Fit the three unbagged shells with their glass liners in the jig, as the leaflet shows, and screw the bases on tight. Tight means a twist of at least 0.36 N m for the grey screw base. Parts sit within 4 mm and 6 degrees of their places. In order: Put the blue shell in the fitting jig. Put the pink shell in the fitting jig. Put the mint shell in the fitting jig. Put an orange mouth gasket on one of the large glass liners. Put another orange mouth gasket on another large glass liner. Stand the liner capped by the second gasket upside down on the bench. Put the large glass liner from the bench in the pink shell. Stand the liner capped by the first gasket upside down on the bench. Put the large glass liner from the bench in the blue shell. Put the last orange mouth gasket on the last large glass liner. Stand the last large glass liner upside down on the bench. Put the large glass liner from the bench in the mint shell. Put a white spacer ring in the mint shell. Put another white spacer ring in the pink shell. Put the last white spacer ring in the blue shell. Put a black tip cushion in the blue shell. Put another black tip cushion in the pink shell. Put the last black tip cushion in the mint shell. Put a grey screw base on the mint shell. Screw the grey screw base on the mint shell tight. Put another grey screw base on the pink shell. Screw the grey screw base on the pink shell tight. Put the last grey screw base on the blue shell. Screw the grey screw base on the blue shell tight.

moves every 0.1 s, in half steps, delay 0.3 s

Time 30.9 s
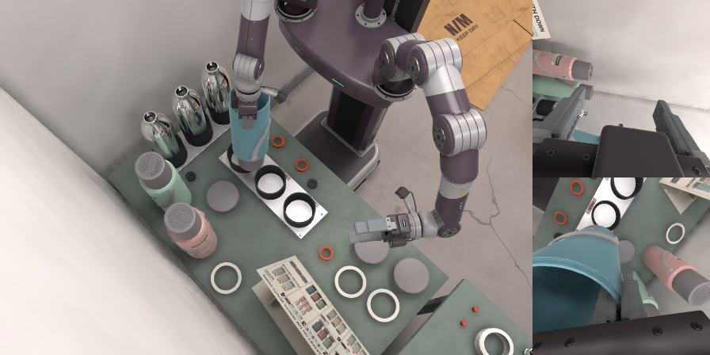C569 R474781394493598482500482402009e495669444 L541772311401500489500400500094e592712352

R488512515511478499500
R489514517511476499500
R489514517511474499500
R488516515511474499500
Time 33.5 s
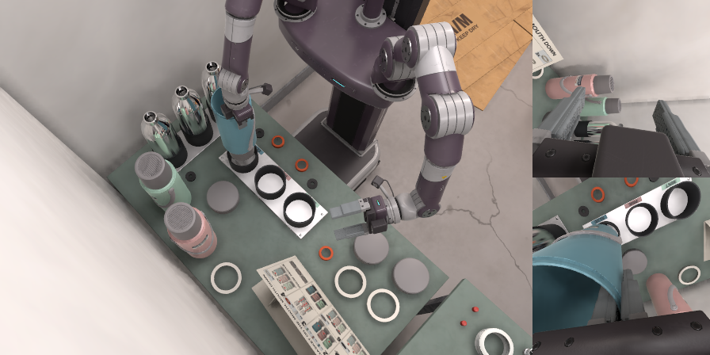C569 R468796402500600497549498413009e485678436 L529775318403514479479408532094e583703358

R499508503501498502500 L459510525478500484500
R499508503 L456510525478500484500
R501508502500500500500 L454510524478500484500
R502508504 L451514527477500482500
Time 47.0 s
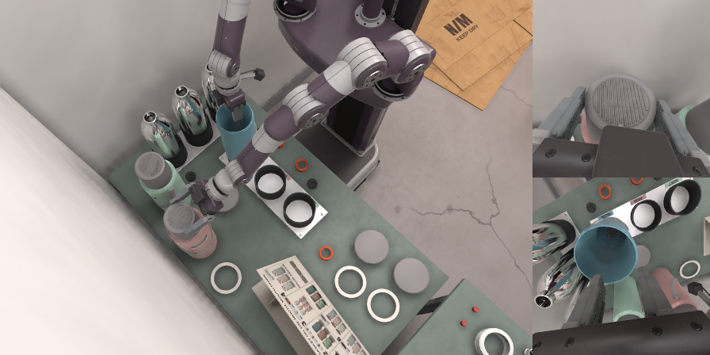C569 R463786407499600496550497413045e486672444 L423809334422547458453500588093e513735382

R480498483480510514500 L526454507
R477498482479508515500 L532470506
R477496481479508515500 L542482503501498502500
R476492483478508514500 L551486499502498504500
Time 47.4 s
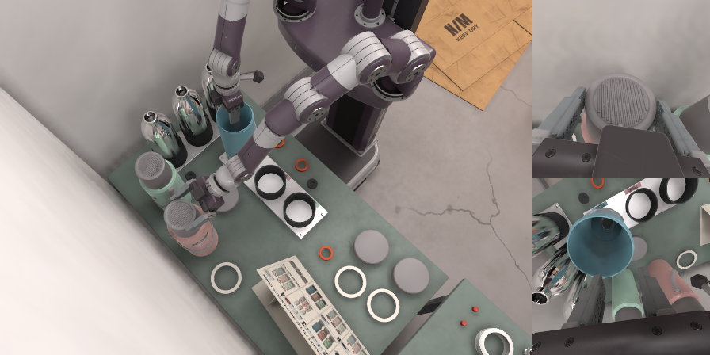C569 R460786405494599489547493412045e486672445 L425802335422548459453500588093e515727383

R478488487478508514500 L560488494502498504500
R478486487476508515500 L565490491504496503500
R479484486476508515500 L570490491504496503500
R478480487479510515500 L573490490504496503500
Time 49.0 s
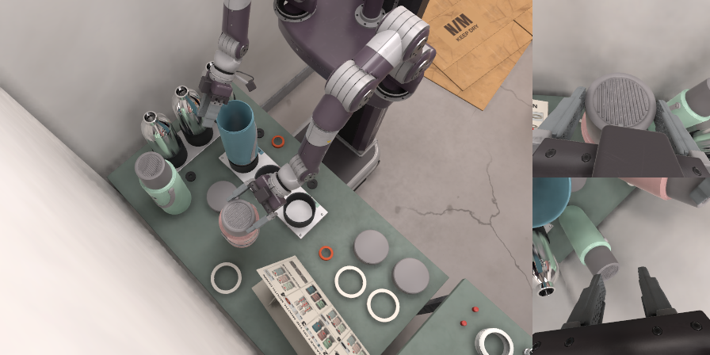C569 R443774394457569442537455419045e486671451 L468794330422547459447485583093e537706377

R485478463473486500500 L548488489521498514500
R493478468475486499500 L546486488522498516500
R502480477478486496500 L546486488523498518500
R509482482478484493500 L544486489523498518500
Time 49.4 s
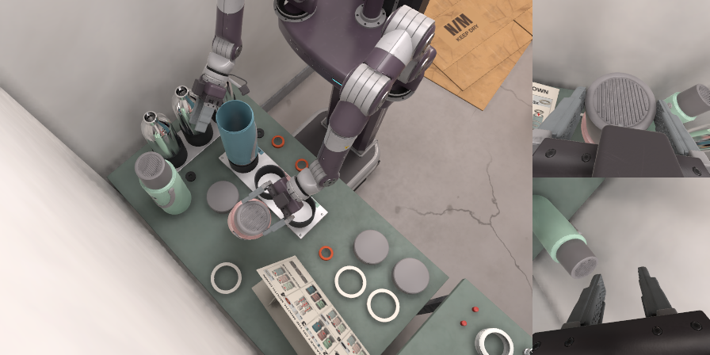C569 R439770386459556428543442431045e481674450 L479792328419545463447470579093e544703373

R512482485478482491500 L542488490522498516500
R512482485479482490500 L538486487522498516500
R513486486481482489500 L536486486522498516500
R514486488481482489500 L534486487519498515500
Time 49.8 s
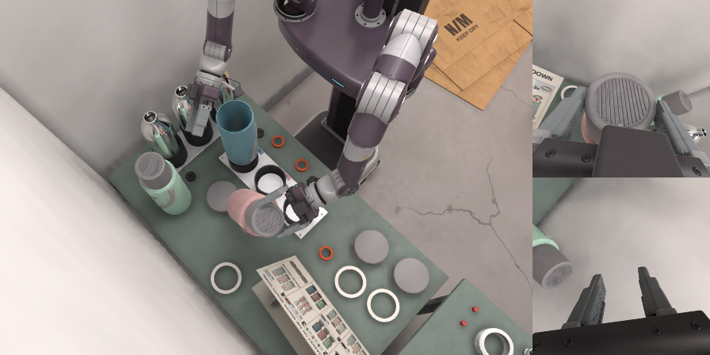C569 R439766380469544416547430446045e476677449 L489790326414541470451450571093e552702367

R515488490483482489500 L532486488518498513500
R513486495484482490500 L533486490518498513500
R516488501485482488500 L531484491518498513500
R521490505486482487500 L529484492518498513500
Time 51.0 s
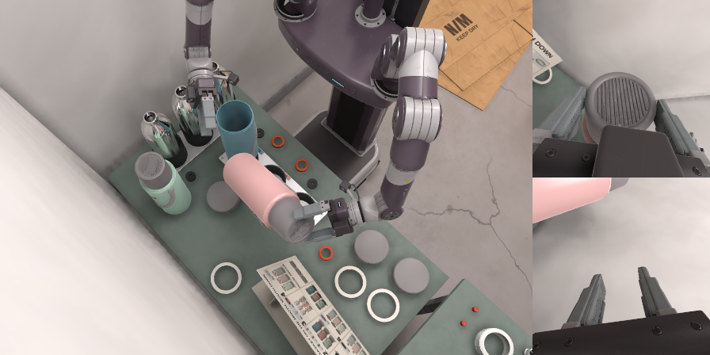C569 R451759378516516403534407490045e462686450 L509782318404523483472412538093e569705356

R525496528496480484500 L521480494519498515500
R523496531498480483500 L521482494521498514500
R522496534500478482500 L520482494521500514500
R524496533500478482500 L518480491519500515500
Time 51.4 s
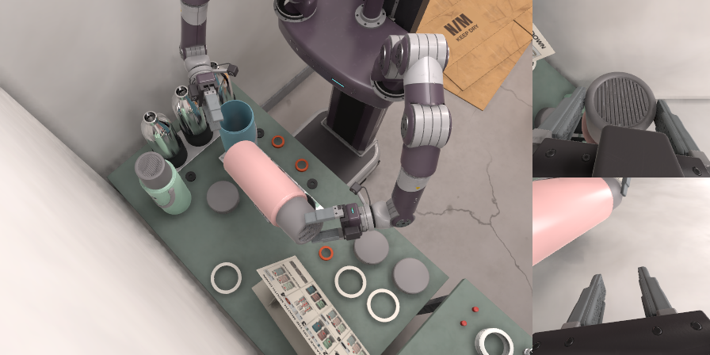C569 R457759383532510406523403497045e459689452 L515778316402515487482405525093e574707353

R524498535500480482500 L516480492519500515500
R521498532501482484500 L514482493518500513500
R514498527501486488500 L512486496513500512500
R508498516501492493500 L506490499508500507500
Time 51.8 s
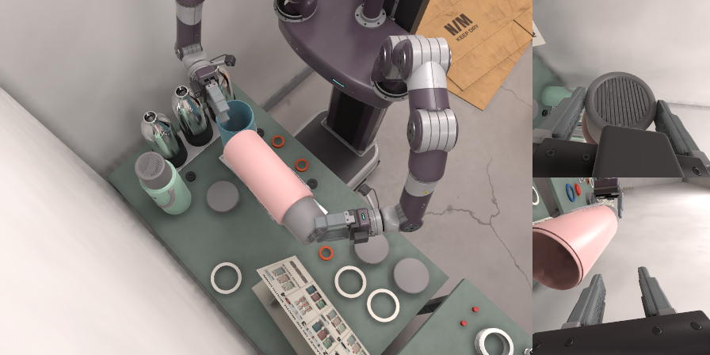C569 R461758389545505411512401500045e455691453 L518775314401508488491401512093e577709351

R505498509501496497500 L503492501505500504500
hold
L501496502502500504500
hold
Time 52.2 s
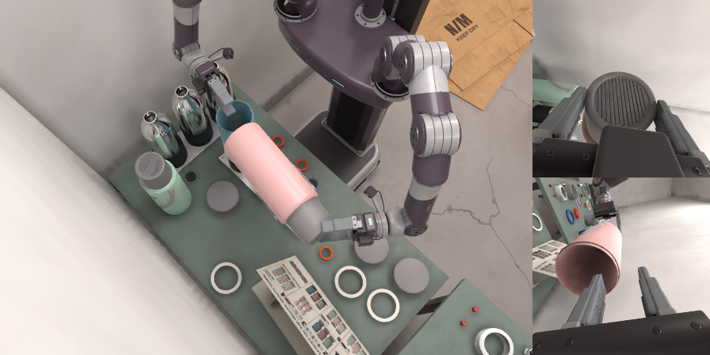C569 R465758395556501417501400500045e453693455 L521773312401501489499400500093e579711350

hold
hold
hold
R500498504 L498496505
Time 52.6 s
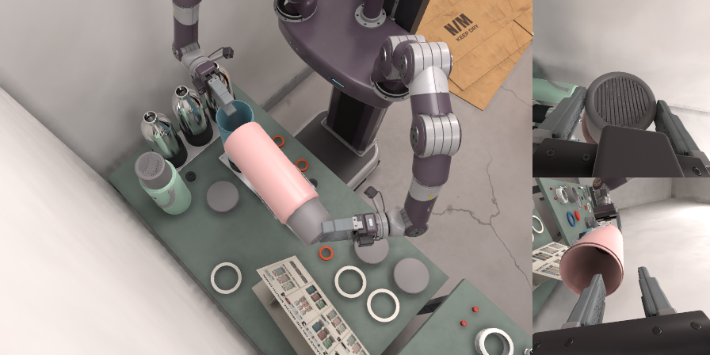C569 R465758395556501417501400499045e453693455 L521772312401500489500400500093e579711350

L499496507
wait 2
L501496502
hold
R502498499
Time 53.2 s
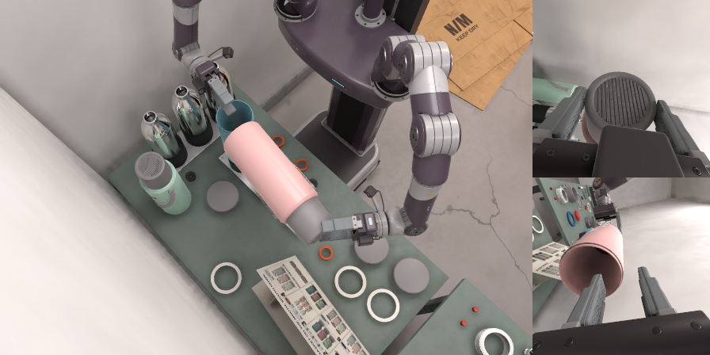C569 R465758395556501417501400499045e453693455 L521772313401500489500400500093e579711350

R503500492500498500503
R505500479
R509502469500496500494
R514502461500496500500
R518502457500496500492
R520500460
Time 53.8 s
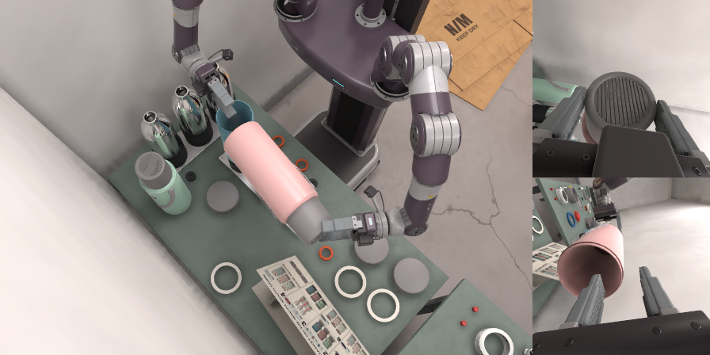C569 R465758392557501418501400499048e454694453 L521772313401500489500400500093e579711350

R523500461
R524498463
R525498465500500500497
R526498467
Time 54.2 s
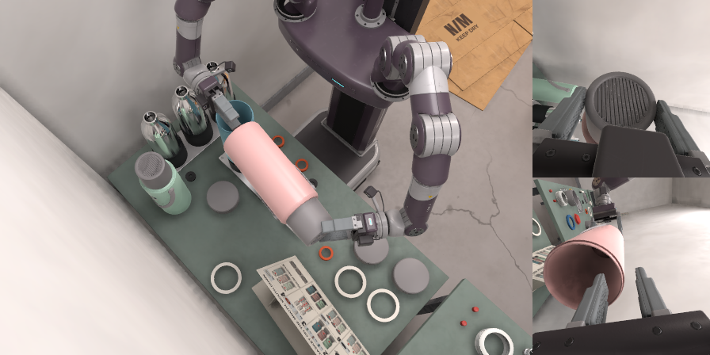C569 R469759383560501420500400499039e456695446 L521772312401500489500400500093e579711350

R527500468
R523500475
R517498485
R509496495
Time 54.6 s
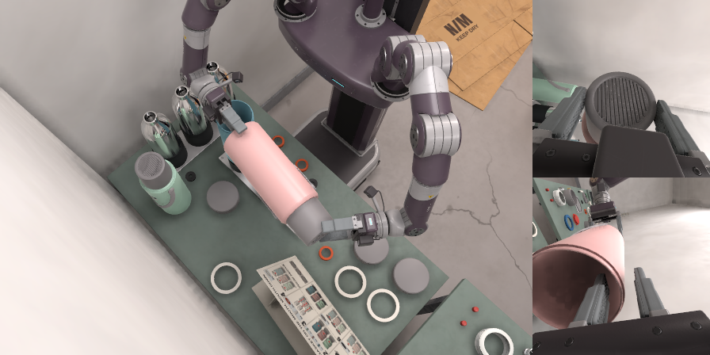C569 R474759374560501420500400499036e460696440 L521772312401500489500400500093e579711350

hold
hold
hold
hold
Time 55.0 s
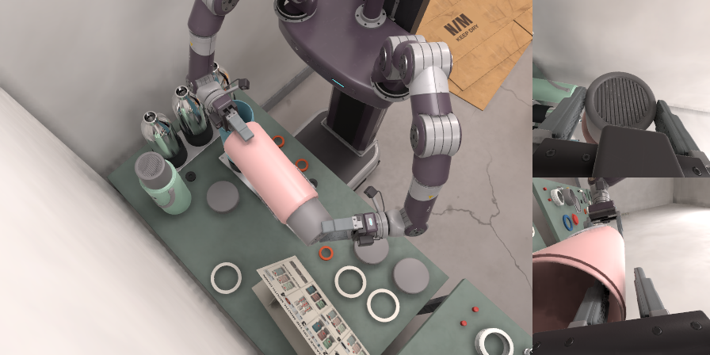C569 R478759370560501420500400499036e463696437 L521772312401500489500400500093e579711350

R501498502498500501465
hold
hold
R500500504
hold
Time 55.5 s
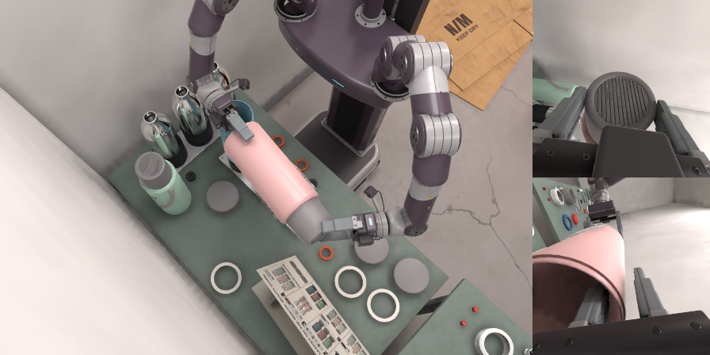C569 R478759370560501420501400499021e463696437 L521772312401500489500400500093e579711350

hold
hold
hold
hold
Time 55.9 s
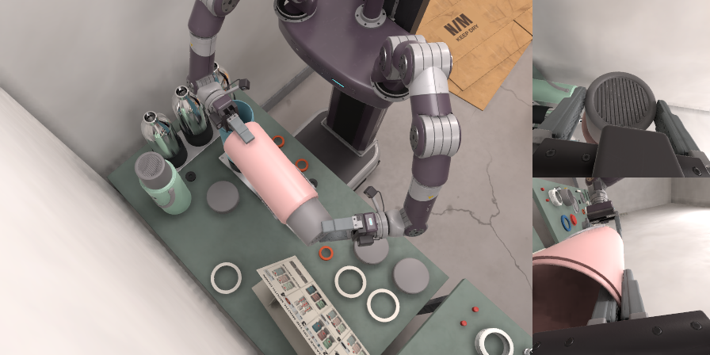C569 R478759370560500420499400500009e463696437 L521772312401499489501400501093e579711350

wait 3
L500496504504500498514
L513496498
R499498503501502502500 L528498493
R499498503 L546498488
L557496489
L563496495
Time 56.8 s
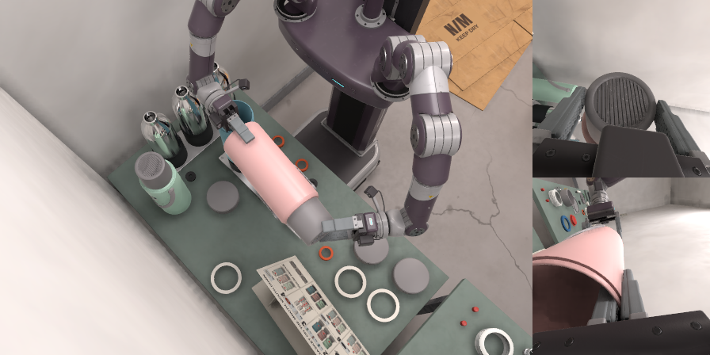C569 R478759370560499420500400501009e463697437 L522772312401500489500400500094e579711350

L561500505
L547500509
L530500510
L515500508
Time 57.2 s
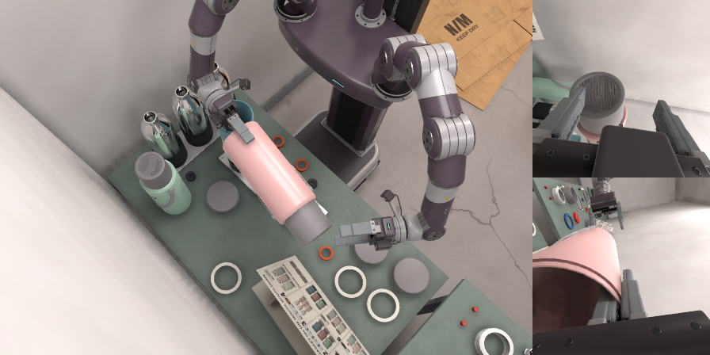C569 R478759370559503419501400498008e464695437 L533772309401500489500400499094e587712349

hold
hold
R504496503500502500500
R508498503504504503500
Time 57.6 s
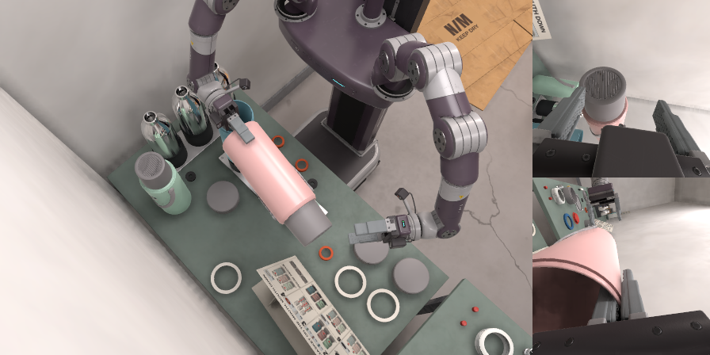C569 R478759370559502419501400498009e463696437 L541773311401500489500400499094e592713350

R516498501508506507500
R521498501512510510500
R523500502513510509500
R523502502515510508500
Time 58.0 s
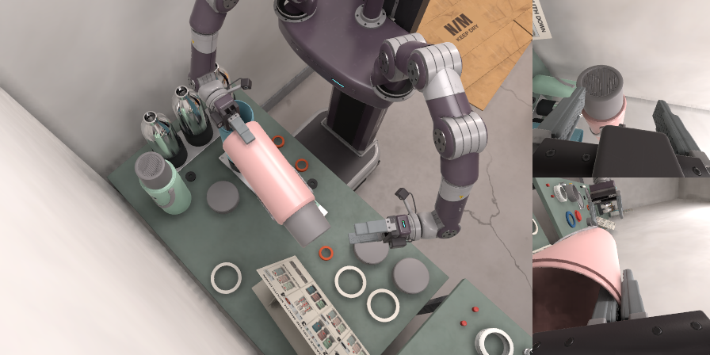C569 R479760370557505418503400495009e465694438 L541773311401500489500400499094e592713350

R519502502515512508500
R517502503515512508500
R515502503517512507500
R515502503516512505500
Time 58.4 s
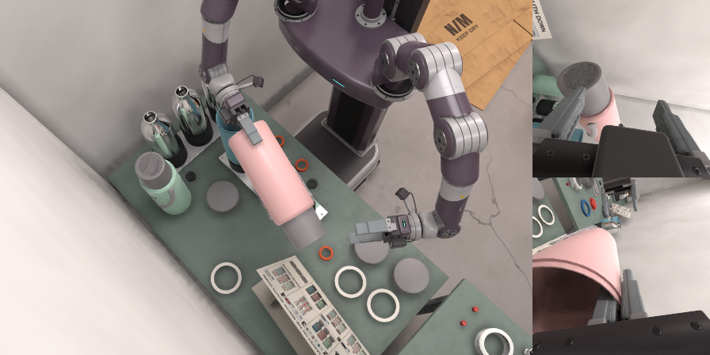C569 R483761369549521415511402482009e472685440 L541773311401500489500400499094e592713350

R513502504516514505500
R512504505516514505500
R513508507516514505500
R513510509516516505500
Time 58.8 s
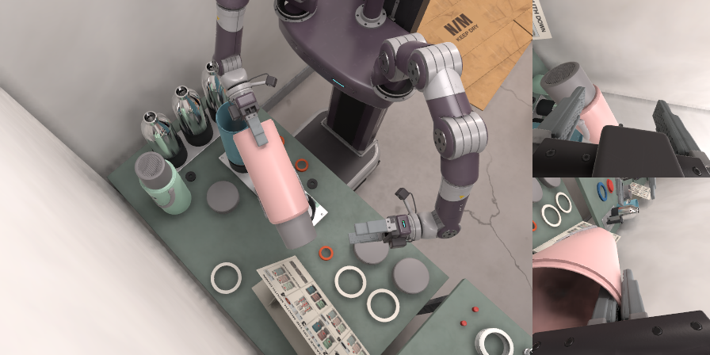C569 R487762369537538415515407466009e481678442 L541773311401500489500400499094e592713350

R511512508516516505500
R508512507517516503500
R505512506516516501500
R504512507516516501500
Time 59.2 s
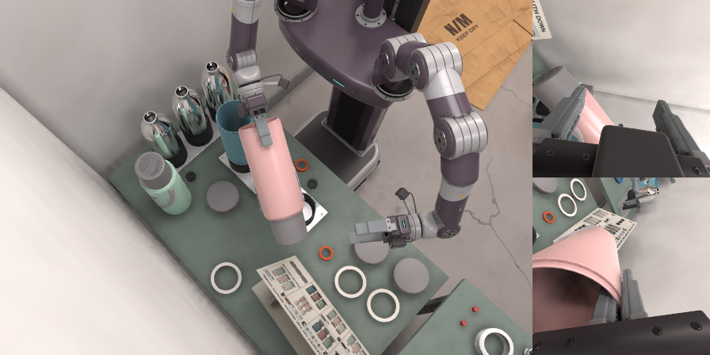C569 R489765370523552418516415450009e490672445 L541773311401500489500400499094e592713350

R504510507516516501500
R503508505515518499500
R501508502513520498500
R497510499513520498500
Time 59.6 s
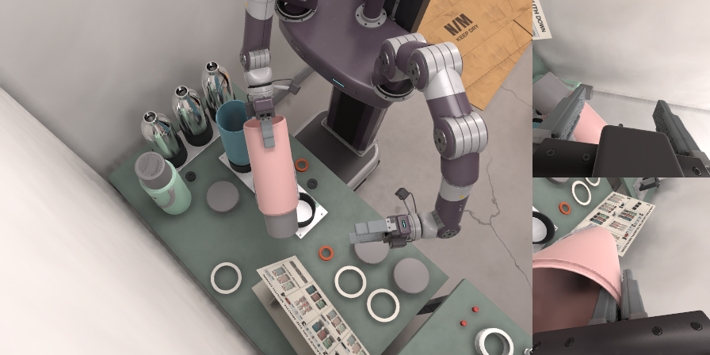C569 R490768371511565425511424436009e495670446 L541773311401500489500400499094e592713350

R496510500514520497500
R496510500513520495500
R496510500513522495500
R494510501514522497500
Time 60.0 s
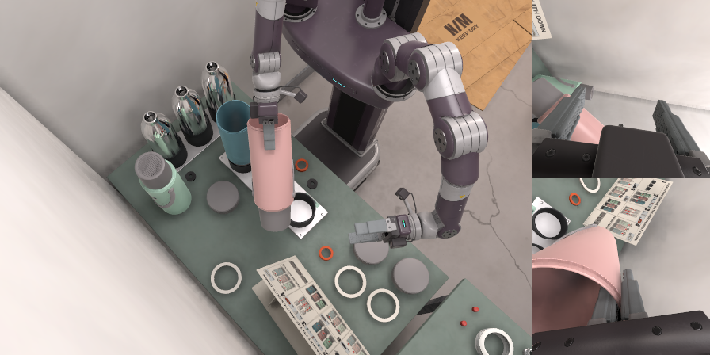C569 R490771371500574433500433426009e500669445 L541773311401500489500400499094e592713350

R496510500514520497500
R496510502513518495500
R495510503513518495500
R487510502515520495500
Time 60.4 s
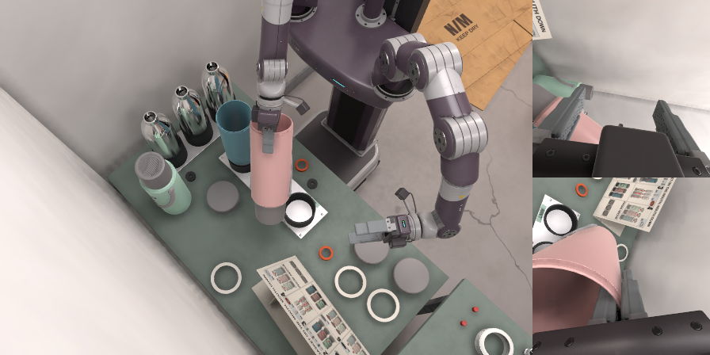C569 R489774370492582444486443419009e502670443 L541773311401500489500400499094e592713350

R486510503516518492500
R487512505517516489500
R486512503517516489500
R487512505519516488500
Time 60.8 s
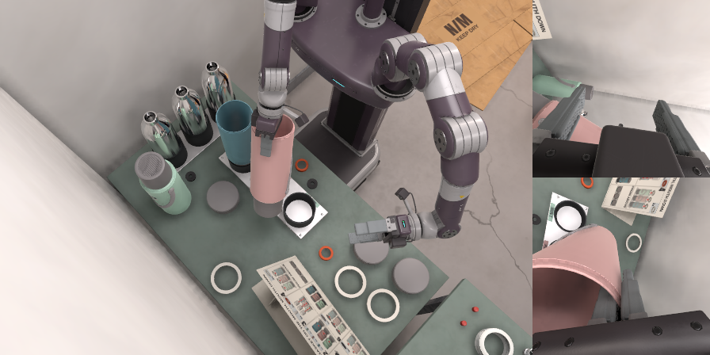C569 R487777370488589456472454415009e503674441 L541773311401500489500400499094e592713350

R488514508519514488500
R489518510520512490500
R488522513521512492500
R486526512523512493500
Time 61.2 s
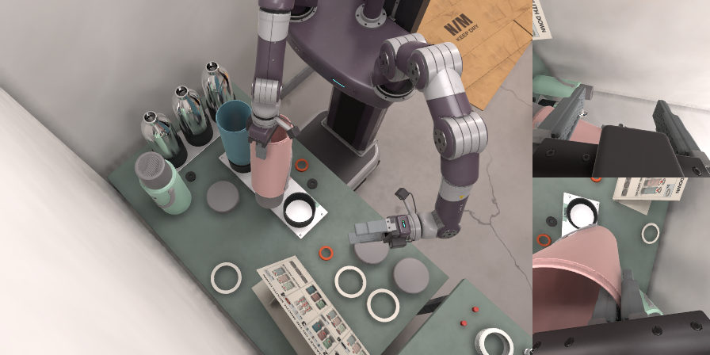C569 R484781370492595470459470414009e500677435 L541773311401500489500400499094e592713350

R486530512523510493500
R486528512521508494500
R488522513515506495500
R494512510510502497500
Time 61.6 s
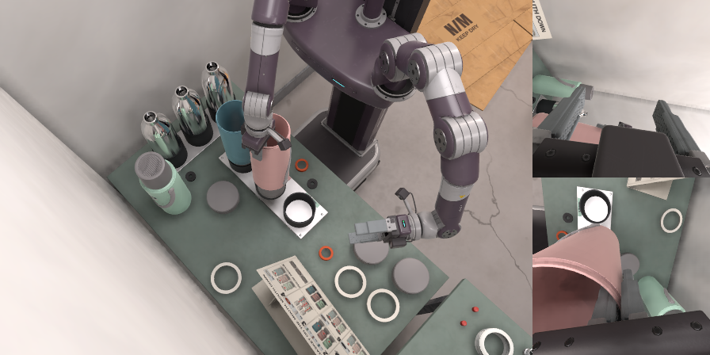C569 R482786372496599487449487415009e497682429 L541773311401500489500400499094e592713350

R497504508
hold
hold
hold
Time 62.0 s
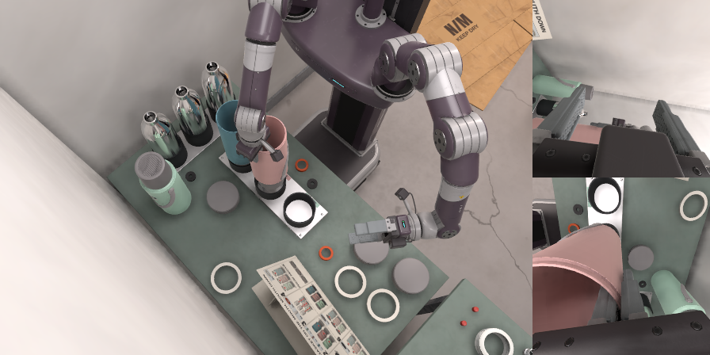C569 R479791373499600500445500416009e494688424 L541773311401500489500400499094e592712350

hold
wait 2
R500494504
hold
hold
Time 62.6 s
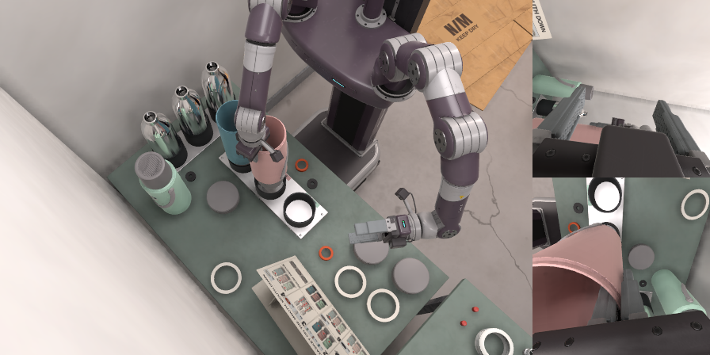C569 R479792373499600500445500416009e494688424 L541773311401500489500400499094e592713350

hold
R500502504500502500500 L494498505496500497500
R502508508500504500500 L487498505491500496500
R502516513501506502500 L475500508485498492500
R500522518499508503500 L465504511481498489500
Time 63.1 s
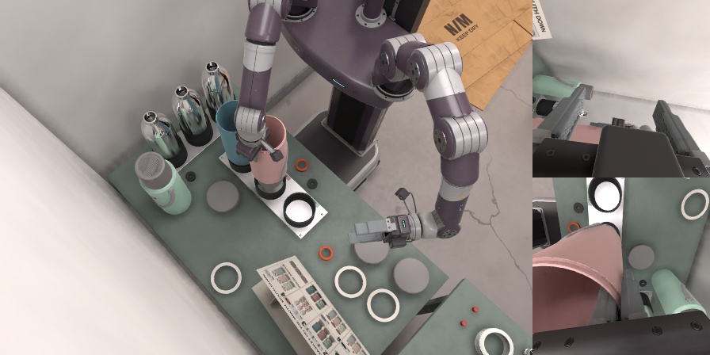C569 R479791374499600500445499416009e494688424 L541773311401500489500400499094e592713350

R499528516499506503500 L461504511480498488500
R498528510 L461504511478498487500
R501530506 L461504511477498485500
R502532504500502500500 L461504511477498485500
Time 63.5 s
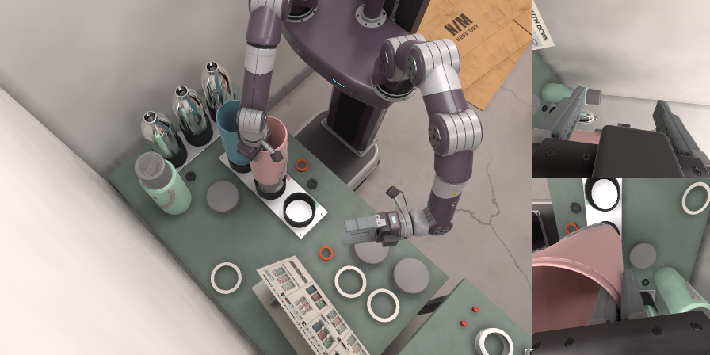C569 R479796376497600499441498419009e494689424 L535774312401505488494401511094e588710351

R500532504 L461504511478498487500
R500532504 L459506512478498487500
R499532503 L461506511477496485500
R499532503 L459506512478496484500
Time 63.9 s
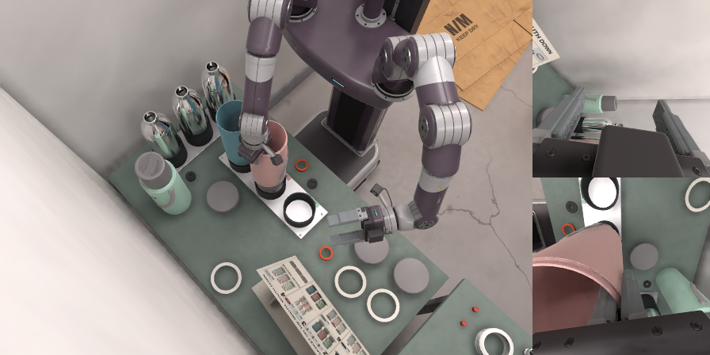C569 R479804376496600499440497420009e493693421 L526775313402513485483405528094e582706353

R501530502 L461504511479498486500
R502528504 L463504512480498488500
R502518504 L472500507485498492500
R500510504 L481500507490500494500
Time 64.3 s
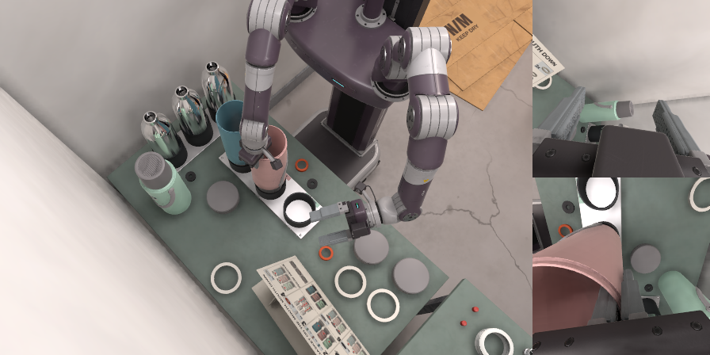C569 R479811376497600499440497420009e492698419 L517777315404521480472414542094e575703356

hold
hold
hold
R499498503
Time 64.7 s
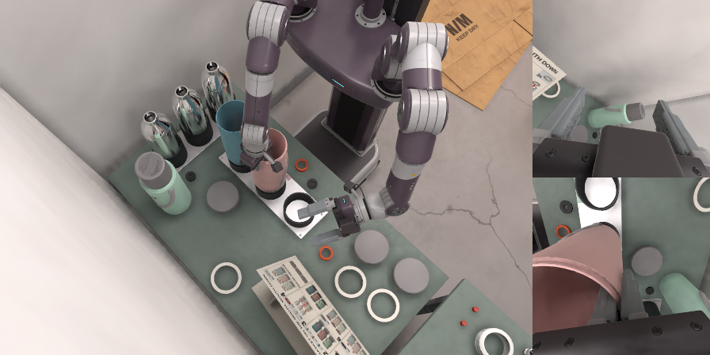C569 R479816376497600499440497420009e492702417 L512778316406524477467420550094e570701358

R499500503
R500502504
R502502504
R502504504
R500504504
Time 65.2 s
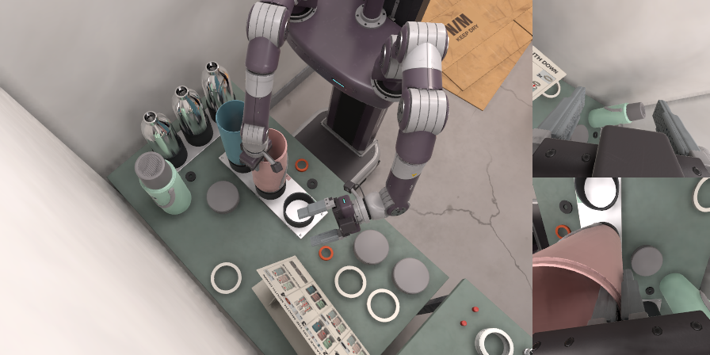C569 R479816376497600499440497420009e492703417 L512778316406524477467420550094e570701358

R500502504
R500504504
R500508504
R500498504
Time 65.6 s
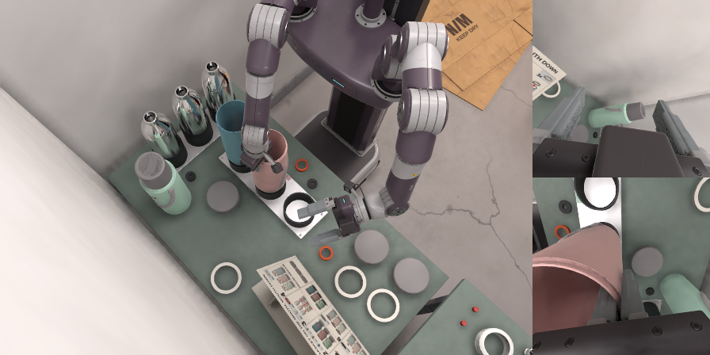C569 R479817376497600499440497420009e492703416 L512778316406524477467420550094e570701358

hold
hold
hold
hold
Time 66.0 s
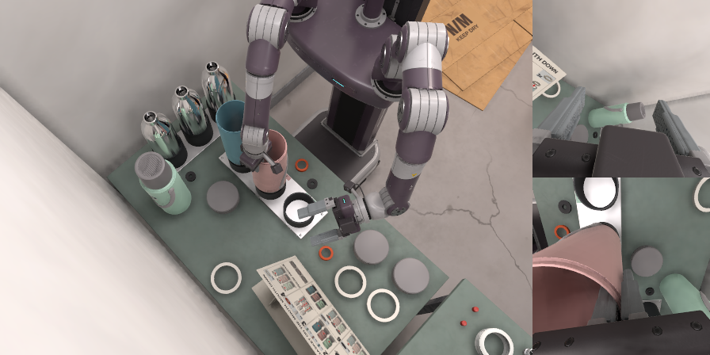C569 R479817376497600499440497420009e492703416 L512778316406524477467420550094e570701358

hold
R500498504502500499514
R500498504502500499504
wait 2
R500498504500500500516
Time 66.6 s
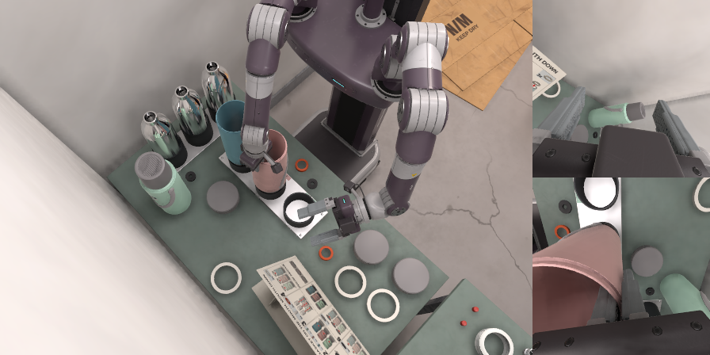C569 R479817376497600499440497420022e492703416 L512778316406524477467420550094e570701358

R500494504
R502486504
R501470502
R501450502
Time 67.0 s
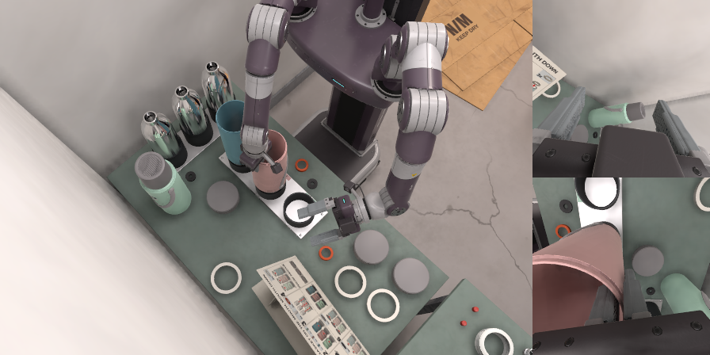C569 R479817376497600500440498420014e492703416 L512778316406524477467420550094e570701358

R501428502
R501422502
R498434501
R498456501
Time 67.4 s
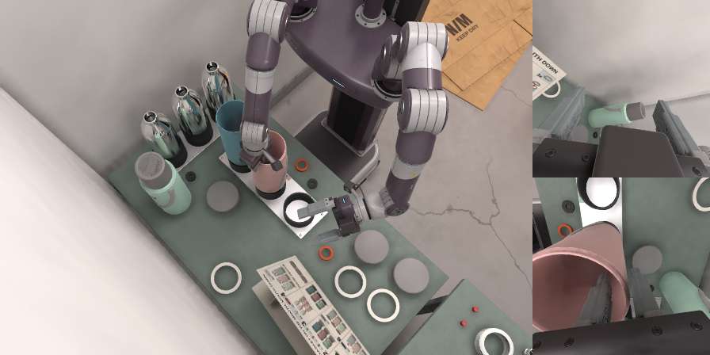C569 R479811376497600499440498420029e492699418 L512778316406524477467420550094e570701358

hold
R498494501
hold
hold
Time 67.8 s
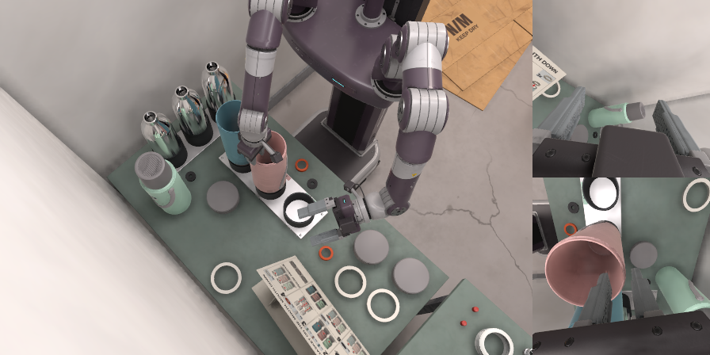C569 R479798376497600499440498420029e494690423 L512778316406524477467420550094e570701358

R502498504
hold
R502500504
R502500504
